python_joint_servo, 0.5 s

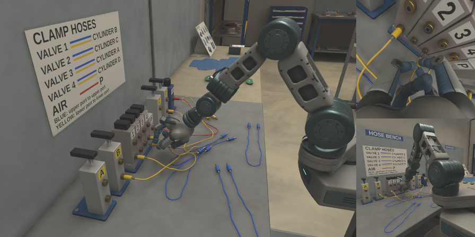R joints -52 66 30 118 -7 -10 82, 674 40 59, 67 -5 -74, -8 -100 0, 3, tips 0 -10 157, 23 0 159, 0 12 159, 23 0 99. Torso joints 576. Base. Camera 407 831 606, 22 -86 -46, -97 -24 -1
arm.servo_j([-0.910, 1.158, 0.531, 2.052, -0.114, -0.171, 1.426])
arm.gripper.move(0.003)
arm.move_thumb(0.000, -0.010, 0.157)
arm.move_index(0.023, 0.000, 0.159)
arm.move_middle(0.000, 0.012, 0.159)
arm.move_ring(0.023, 0.000, 0.099)
torso.move(0.576)
base.move(0.000, 0.000, 0.000)

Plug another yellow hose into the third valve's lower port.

arm.servo_j([-0.907, 1.142, 0.538, 2.032, -0.100, -0.153, 1.439])
arm.gripper.move(0.000)
arm.move_thumb(0.000, -0.004, 0.154)
arm.move_index(0.021, 0.000, 0.158)
arm.move_middle(0.000, -0.001, 0.152)
